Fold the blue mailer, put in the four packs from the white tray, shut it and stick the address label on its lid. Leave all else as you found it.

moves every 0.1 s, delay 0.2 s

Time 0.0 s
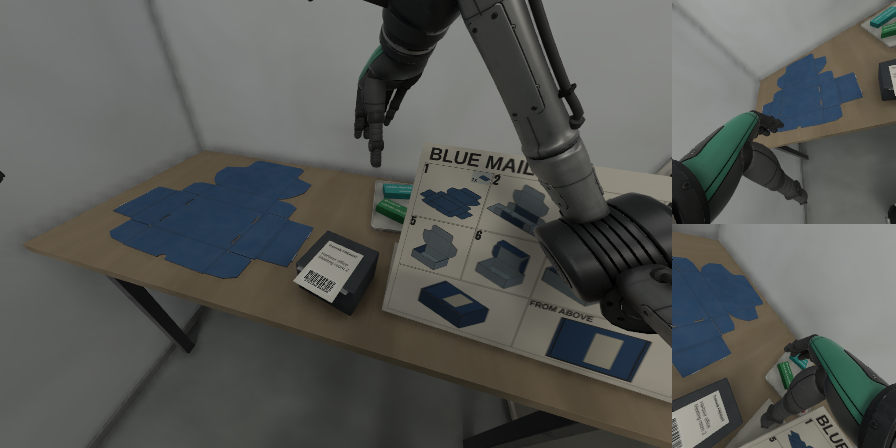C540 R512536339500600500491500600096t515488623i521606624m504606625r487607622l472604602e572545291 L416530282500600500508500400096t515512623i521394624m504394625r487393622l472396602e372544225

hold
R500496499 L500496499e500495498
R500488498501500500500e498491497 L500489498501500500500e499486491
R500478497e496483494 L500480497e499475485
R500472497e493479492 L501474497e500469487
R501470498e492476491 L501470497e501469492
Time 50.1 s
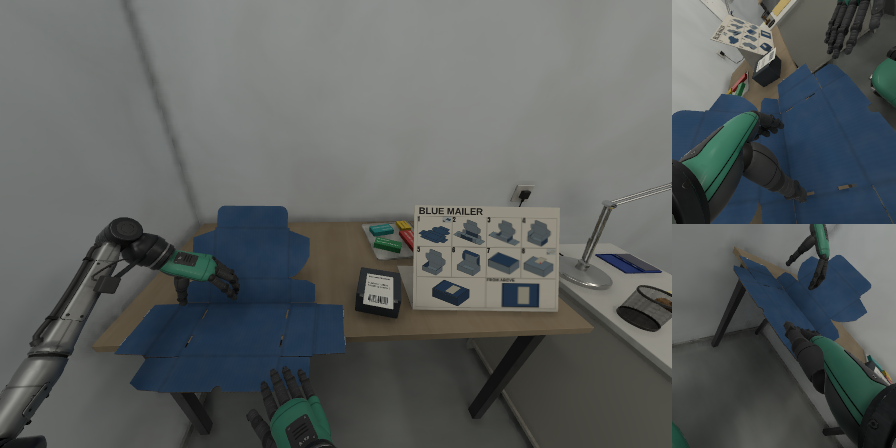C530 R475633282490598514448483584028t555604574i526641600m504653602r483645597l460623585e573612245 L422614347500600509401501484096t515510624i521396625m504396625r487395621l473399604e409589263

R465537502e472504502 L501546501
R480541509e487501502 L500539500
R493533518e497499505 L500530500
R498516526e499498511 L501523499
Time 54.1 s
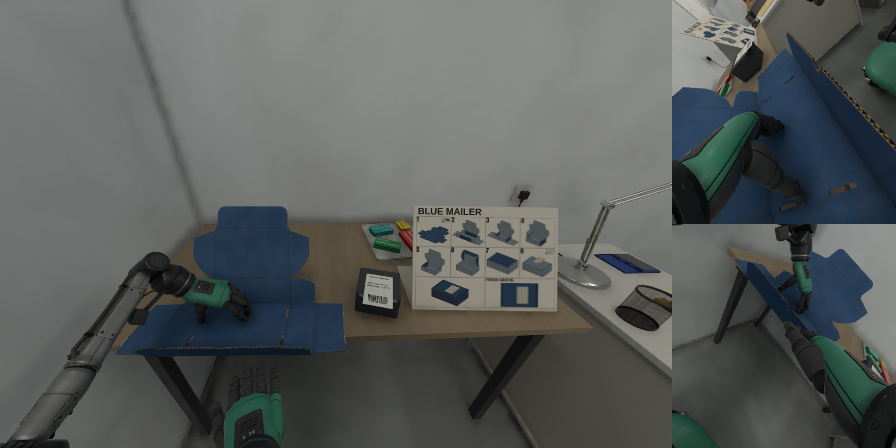C530 R467623282496600506458493590029t555604574i526642599m504654602r482645597l460623585e556614250 L424635349501599512401503489096t514511623i521397625m503397624r487395621l473399604e411592263

Ri500502497
R499501504i500502498
Ri500499501
R499501504
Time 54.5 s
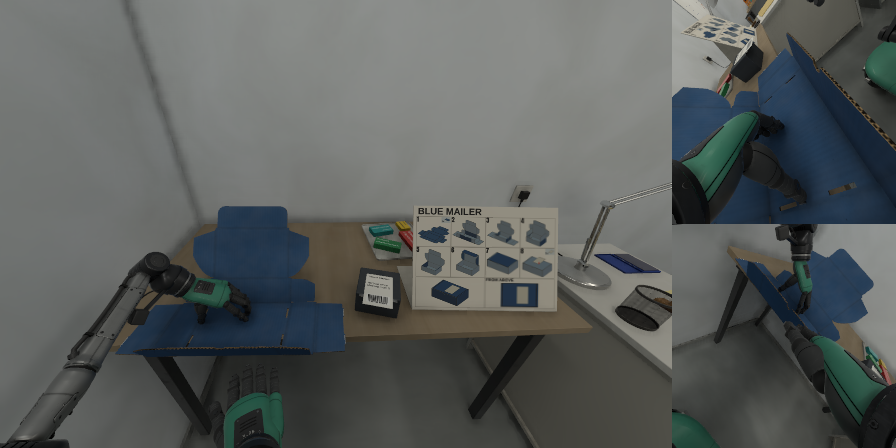C530 R467623283496600506457493590030t555604574i527644596m504654602r482645597l460623585e555614250 L424635349501599512401503489096t514511623i521397625m503397624r487395621l473399604e411592263

hold
hold
hold
Rt502499500
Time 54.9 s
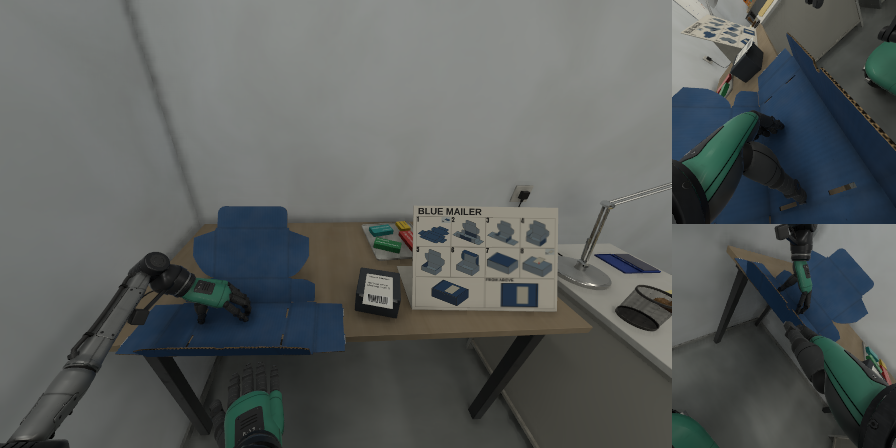C530 R467623283496600506457493590030t555604574i526643597m504654602r482645597l460623585e555614250 L424635349501599512401503489096t514511623i521397625m503397624r487395621l473399604e411592263

Rt519487505i499498502m500498501
Rt530457521i497493506m500492505r501498502l501500500
Rt518423536i496491507m500486505r503495503l504501500
Rt480400537i496491507m500482504r504489506l507502499
Rt437400516i497493504m500489500r504489505l508502498
Rt438431498m500495499
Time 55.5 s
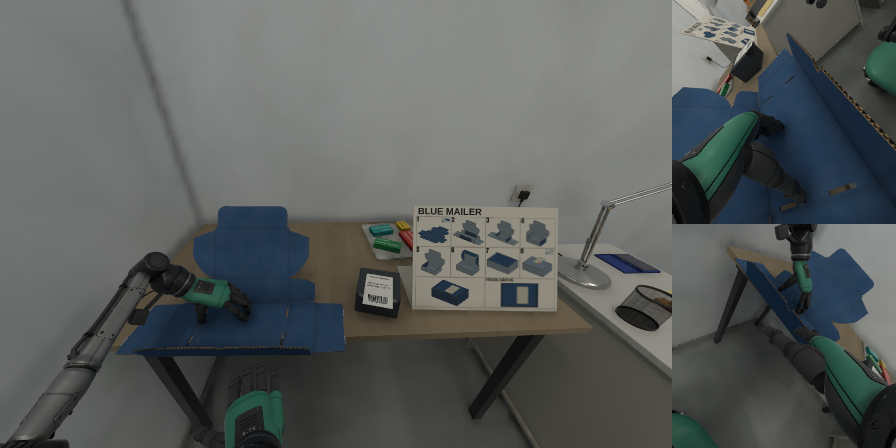C530 R467623283496600506457493590073t583551602i523636604m504642608r484641600l462624585e555614250 L424635349501599512401503489096t514511623i521397625m503397624r487395621l473399604e411592263

Rt461464489m500496499r501496501
Rt485486491m500497500
Rt499495495
R501499504500501500500t497501500i500497503m500497503r500497503l502498503
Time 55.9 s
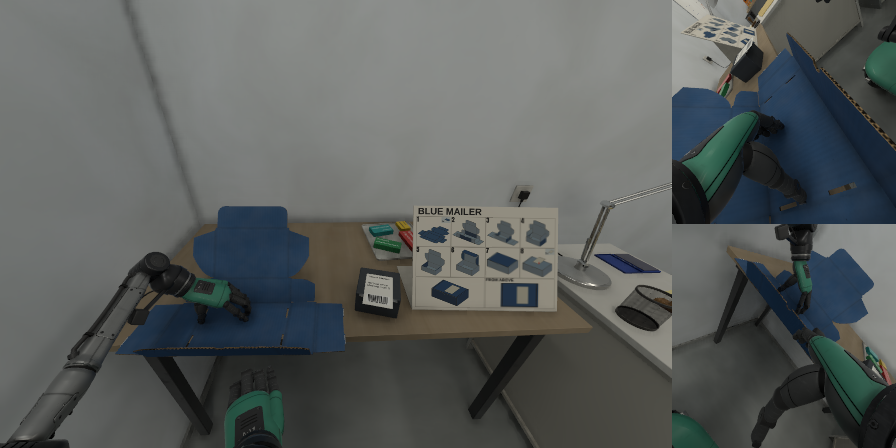C530 R467623283496600506457493590096t519466610i521630607m504632608r487631605l468624584e555614250 L424635349501599512401503489096t514511623i521397625m503397624r487395621l473399604e411592263

R511490517500506500500t498508507i500491508m500491508r500491507l502493507 L499516499
R522480531501511500500t497512509i500488510m500488510r500488510l502489511 L499517499
R528474540501514500500t499511508i500487509m500488509r500488509l501490509
R527475541502514500500t500508505i500487508m500487508r500488508l501491508
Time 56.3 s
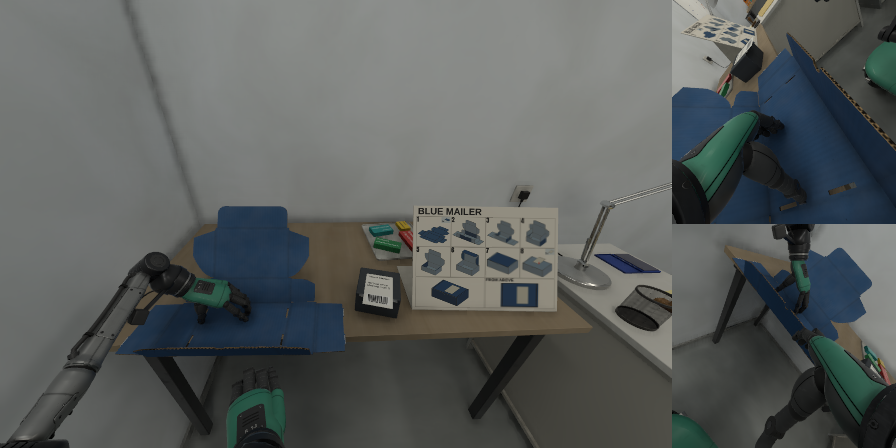C530 R470620287496600507462492592096t516468611i521625612m504626613r487625609l471620590e556613252 L424635349501599512401503489096t514511623i521397625m503397624r487395621l473399604e411592263

R524481541502515501500t500505503i500488508m500488508r500488507l500490508
R520488540503515502500t500504502i500490506m500488506r500488505l500489507
R516498539504516502500t500504502i500489505m500488503r500489503l500491506e502497509
R511506537505517503500t500505503i500488503m500487501r500490501l501492504e502498506
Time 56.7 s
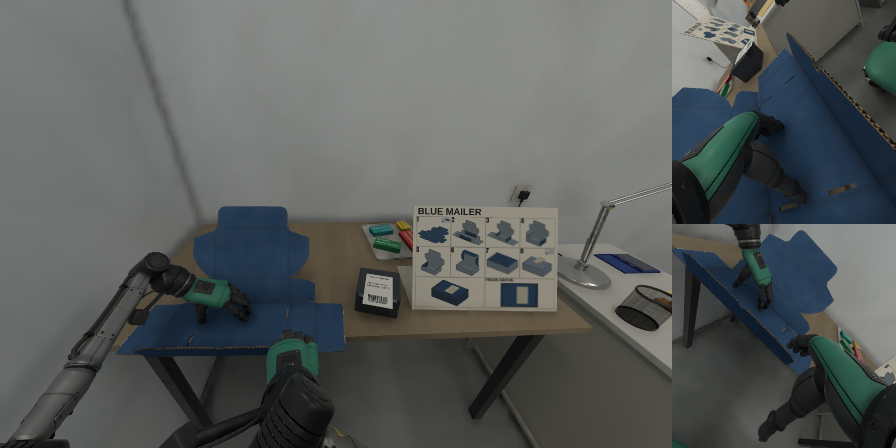C530 R480611302496599510481489598096t515479618i521610622m504610624r487610620l472607600e556612256 L424635349501599512401503489096t514511623i521397625m503397624r487395621l473399604e411592263

R507513536505517503500t500508504i500490501m500488500r500488500l501496502
R502520534505515503500t500509504i500490500m500488500r500488500l500497502 L498517499
R497530532504511502500t500512503i500491499m500488500r500488500l500499501
R492537531502506502500t500510502i500489500m500490500r500494500
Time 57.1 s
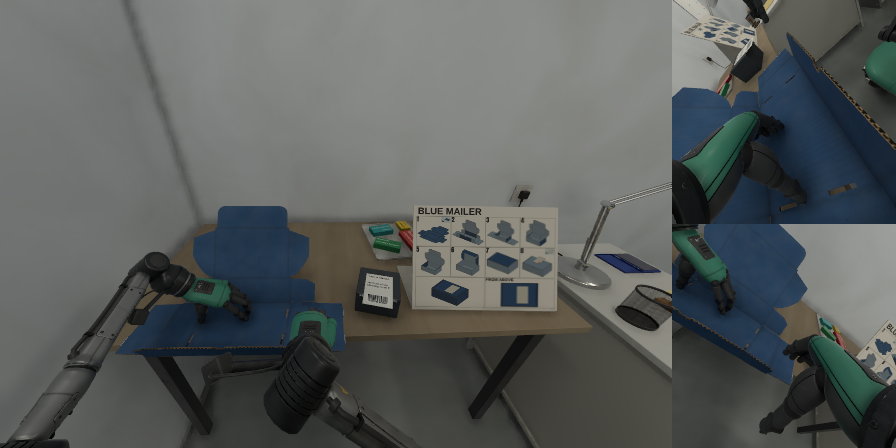C530 R485613316495598517504483598095t515485622i521596626m504595625r487596621l472598605e555611257 L424635349501599512401503489096t514512623i521397625m503397624r487395621l473399604e411592263

R489538530501503501500t500509501i500496500m500495500r500495500l500496502
R488531532500501500500t500511500i500495500m500497500r500496500l500491503
R487516535498500499500t500512500r500496500l500489503e486491518
R484502539495498499500t500511500
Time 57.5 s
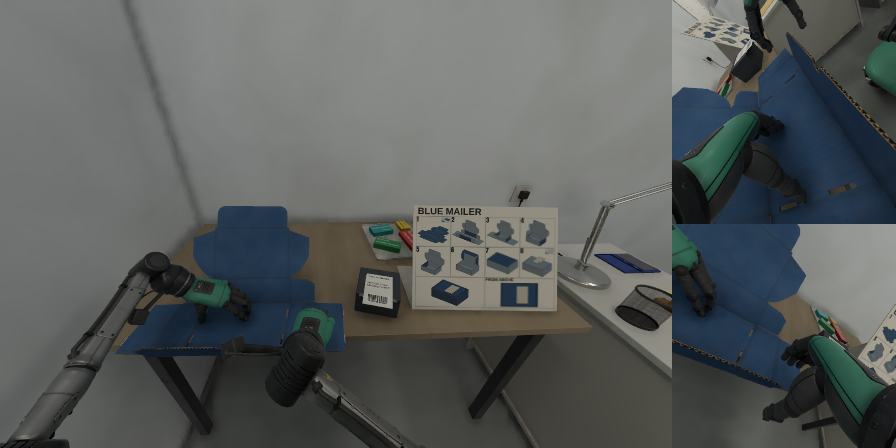C530 R482627328495598520513480597072t515498625i521586626m504584625r487586621l472595607e553611258 L424635349501599512401503489096t514511623i521397625m503396624r487395621l473399604e411592263

R478494537493496498500t500502501i500498500m500498500r500494500l500492500
R470495530492494497500t501512500i500492500m500495499l500494500e471478531
R463496520494493497500t502523498i500487499m500492498e475474533
R459499511495492497500t503530495i500484498m500492498r500503500l500504500e480472531
